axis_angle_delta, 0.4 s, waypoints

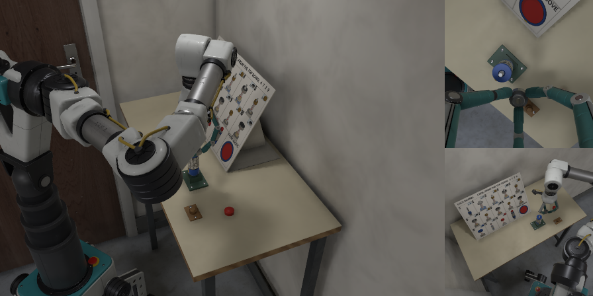R 240 -448 150, -1 0 -100, -39 -92 1, 22, tips 0 -17 199, 14 9 199, -16 9 200. Base. Camera -523 -985 875, 68 40 -61, 51 -86 0

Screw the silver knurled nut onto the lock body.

position: 2.2 2.6 0.1; rotation: 0.00 0.01 1.00 16.2; gripper: 0.7; thumb: 0.0 1.1 -0.4; index: -1.2 -0.9 -0.5; middle: 1.5 -0.9 -0.6
base: 0.0 0.0 0.0
